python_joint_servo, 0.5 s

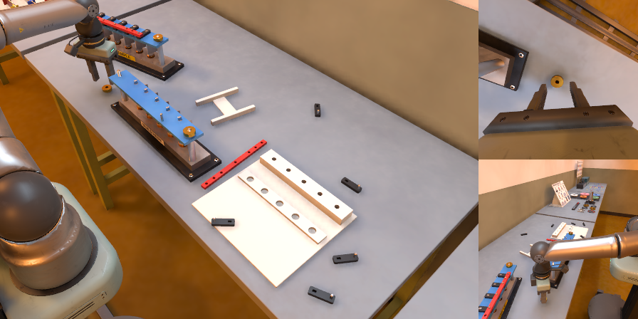R joints -90 72 -75 79 70 79 165, 415 491 46, 0 0 -100, -50 87 0, 46. Torso joints 529. Camera 24 -570 782, 46 52 -72, 75 -66 -1
arm.servo_j([-1.565, 1.264, -1.305, 1.382, 1.216, 1.375, 2.878])
arm.gripper.move(0.046)
torso.move(0.529)

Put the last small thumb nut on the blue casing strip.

arm.servo_j([-1.563, 1.306, -1.287, 1.397, 1.256, 1.344, 2.861])
